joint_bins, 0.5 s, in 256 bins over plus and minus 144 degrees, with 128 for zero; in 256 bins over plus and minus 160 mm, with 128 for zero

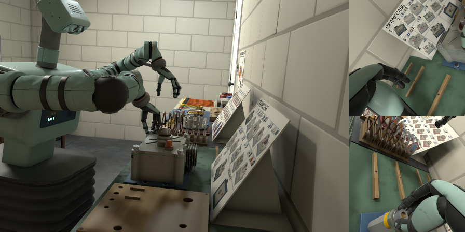R joints 103 19 -71 108 86 -84 84, 366 172 978, 0 0 -100, 58 81 0, 11, tips 11 27 104, 19 50 106, 4 51 105. L joints -32 93 71 129 125 -90 54, 365 361 1093, 0 0 -100, -98 19 0, 66, tips 13 0 105, 20 -79 106, 5 -78 105. Torso joints 202. Camera 741 -872 1241, -26 95 -18, 96 28 6

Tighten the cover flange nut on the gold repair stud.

147 117 117 117 151 107 187 0 130 128 128 128 128 128 128 128 128 128 128 128 128 128 128 128 210 128 128 128 128 128 128 128 128 128 127
